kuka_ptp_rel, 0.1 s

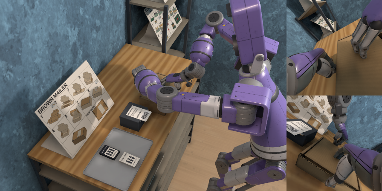R joints -53 144 53 130 31 -74 114, 465 -96 904, 12 0 -99, 99 -3 12, 80, tips 15 1 124, 21 93 125, 4 98 126, -12 94 121. L joints 108 9 -98 54 107 -44 -32, 614 -74 888, 1 0 -100, -37 93 0, 0, tips 12 -50 121, 21 -48 125, 3 -52 124, -12 -51 122. Torso joints 431. Base. Camera 67 1130 2067, 30 -66 -68, -91 -41 0

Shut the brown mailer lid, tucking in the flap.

R: PTP_REL {A1 1.16, A2 -0.40, A3 0.43, A4 0.68, A5 1.30, A6 -0.12, A7 -0.56}
R: GRIP(80.0)
R: SET_middle({middle_x 0.0, middle_y 1.2, middle_z -0.3})
L: PTP_REL {A1 0.94, A2 0.15, A3 0.65, A4 0.06, A5 0.13, A6 -1.18, A7 0.21}
L: GRIP(0.4)
